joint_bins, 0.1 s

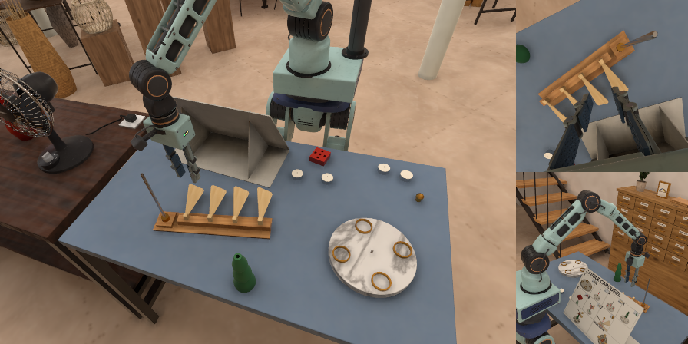R joints 15 39 -12 91 10 51 -24, 527 -210 186, -1 1 -100, -11 -99 -1, 40. Torso joints 430. Base. Camera 967 216 771, -62 -30 -73, -35 93 -9

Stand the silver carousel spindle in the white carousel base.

135 137 129 116 129 131 124 74 128 128 128 128
